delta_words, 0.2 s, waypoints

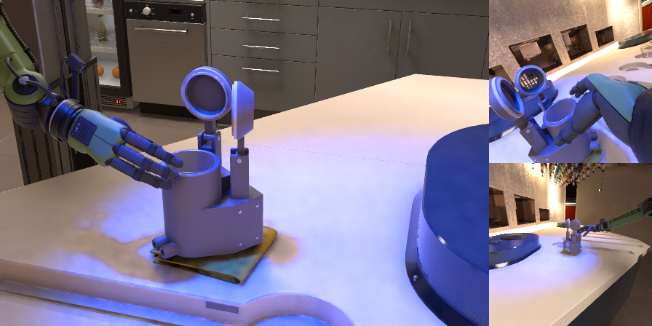R -125 434 891, 82 53 21, 35 -17 -92, 94, tips 15 -7 124, 23 100 126, 5 104 127, -13 100 124. Camera 1506, 0 45 89, 100 1 0

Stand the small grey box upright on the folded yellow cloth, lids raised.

R left 39 up 15 near 1 ccw 7 open 2t500496499i499504499m500502499r501505498
